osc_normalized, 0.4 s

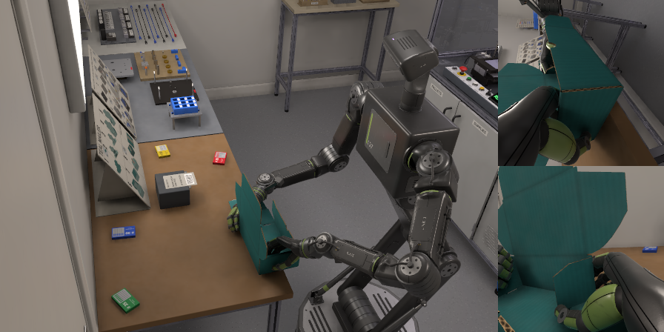R 493 -78 15, 19 84 -51, 87 10 49, 57, tips 33 18 123, 21 90 125, 4 91 125, -12 85 122, -27 87 109. L 462 117 34, 68 3 -73, -4 100 1, 23, tips 16 -38 121, 21 -76 125, 4 -74 124, -12 -71 122, -27 -73 109. Base. Camera 898 1187 1278, -24 -76 -60, -96 27 4

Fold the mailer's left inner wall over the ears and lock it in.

[0.000, 0.000, 0.000, 0.000, 0.000, 0.000, -0.47, 0.000, 0.000, 0.000, 0.000, 0.000, 0.000, 0.000, 0.000, 0.000, 0.000, 0.000, 0.000, 0.000, 0.000, 0.000, 0.000, -0.027, -0.003, 0.000, 0.000, 0.000, 0.91, 0.005, -0.046, -0.012, 0.000, 0.035, -0.009, 0.000, 0.022, -0.005, -0.006, 0.012, 0.000, 0.000, 0.018, 0.000, 0.000, 0.000, 0.000]
